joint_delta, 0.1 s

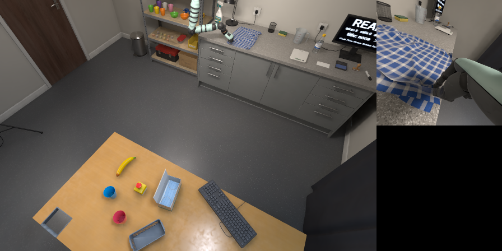R joints -30 -15 122 17 -64 18, 356 181 92, 5 28 -96, 100 -1 5, 0, tips 15 37 125, 21 52 126, 5 43 75, -11 40 66, -27 38 60. Torso joints 401. Base. Camera 1042 -2018 1442, -30 51 -80, 87 50 0

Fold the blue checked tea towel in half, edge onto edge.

Rt500510497i499491497m500500498r500500499l500500498 B500500500
